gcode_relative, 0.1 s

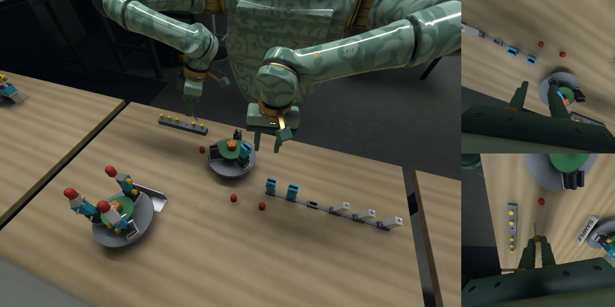R 378 -207 169, 16 -24 -96, 91 40 5, 12. L 459 66 189, 0 0 -100, 22 -98 0, 40. Base. Camera 825 109 615, -58 -23 -79, -35 94 -2

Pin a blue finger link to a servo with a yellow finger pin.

T1 G91 G1 X17.9 Y21.0 Z-4.1 A8.0 B3.4 C7.0 S0.1
T2 G91 G1 X2.8 Y11.1 Z-5.2 A0.2 B0.0 C-10.7 S39.7
